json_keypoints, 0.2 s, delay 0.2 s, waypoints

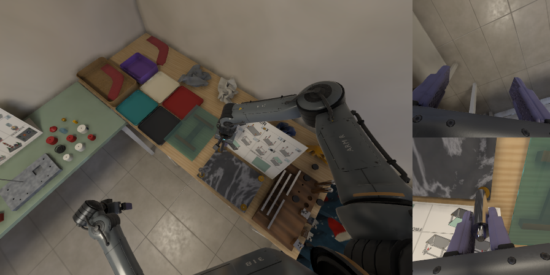R 478 -198 174, 0 0 -100, 65 76 0, 24. L 305 395 162, 0 0 -100, 0 100 0, 94. Base. Head -17 68. Camera 215 -17 986, 37 -11 -92, -30 -96 0
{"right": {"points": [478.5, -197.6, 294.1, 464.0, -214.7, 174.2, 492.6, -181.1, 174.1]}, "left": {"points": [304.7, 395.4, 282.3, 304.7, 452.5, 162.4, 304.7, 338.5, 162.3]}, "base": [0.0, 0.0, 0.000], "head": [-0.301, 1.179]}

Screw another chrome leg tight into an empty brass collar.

{"right": {"points": [478.6, -196.5, 290.3, 467.9, -209.3, 170.3, 489.5, -184.1, 170.3]}, "left": {"points": [304.3, 395.2, 282.9, 304.4, 452.3, 162.9, 304.4, 338.3, 162.9]}, "base": [-0.1, 0.1, 0.000], "head": [-0.293, 1.179]}
